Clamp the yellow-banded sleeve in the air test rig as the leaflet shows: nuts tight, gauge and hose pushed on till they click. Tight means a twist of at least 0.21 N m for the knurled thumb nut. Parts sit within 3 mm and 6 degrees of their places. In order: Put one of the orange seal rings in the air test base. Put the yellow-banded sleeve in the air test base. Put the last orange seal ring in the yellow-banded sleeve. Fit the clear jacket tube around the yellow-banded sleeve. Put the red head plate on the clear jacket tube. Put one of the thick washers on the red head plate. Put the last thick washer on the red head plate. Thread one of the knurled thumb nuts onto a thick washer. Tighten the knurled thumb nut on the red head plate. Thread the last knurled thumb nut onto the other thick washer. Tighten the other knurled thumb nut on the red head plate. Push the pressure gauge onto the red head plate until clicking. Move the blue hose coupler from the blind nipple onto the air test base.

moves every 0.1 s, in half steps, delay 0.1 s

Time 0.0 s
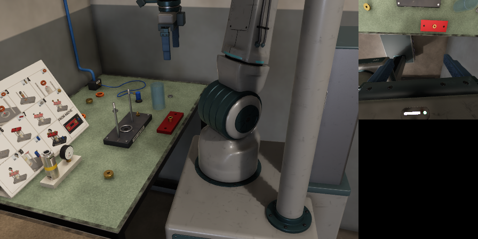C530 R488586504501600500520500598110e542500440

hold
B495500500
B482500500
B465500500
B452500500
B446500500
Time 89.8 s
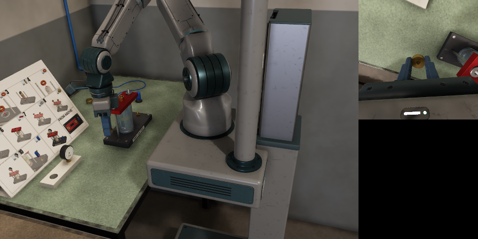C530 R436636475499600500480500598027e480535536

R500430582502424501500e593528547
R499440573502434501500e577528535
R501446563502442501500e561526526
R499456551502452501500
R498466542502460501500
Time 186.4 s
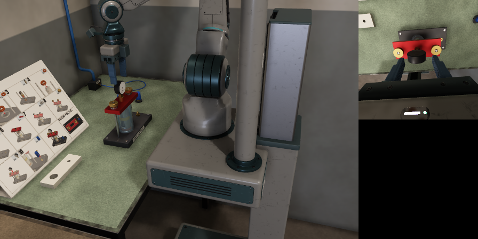C530 R441610516498600501530500595060e524525534

R503488574506482517500e560538522
R503522591506476522482e563556531
R505548603505474526500e568576540
R505558607504474527500e570590541
R505562607504474527500e566602539
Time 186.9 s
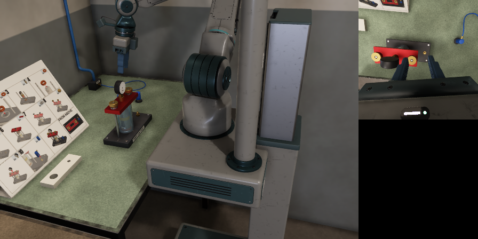C530 R442614539478598502510500599042e542540542

R503562607504472527500
R504562605502472529500e551590522
R506562605500474528500e537558510
R506560605500474528500e521540506
R505560601499474525500e510548513
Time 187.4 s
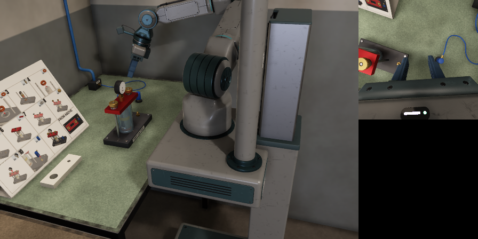C530 R443628563459591495488501599042e553558547

R506560588498478523500e502554518
R505562569497484518500e495550517
R502560544500490511500e488532515
R500558522500494504500e485518511
R499542508501498503500e489504506
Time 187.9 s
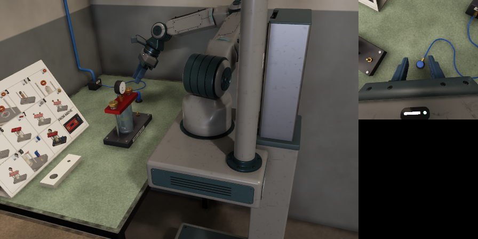C530 R444643580447583485473500596042e553570551

R500528500e490494503
R502512501e496492500
Re498494499
hold
hold
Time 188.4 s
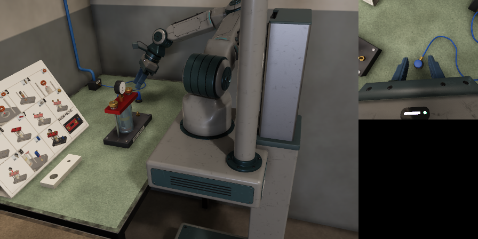C530 R444649581446583484472500596042e551570552

hold
R501508498
R501518498e495498502
R501532496e488496504
R501542498e483494506
R501548498e480498507
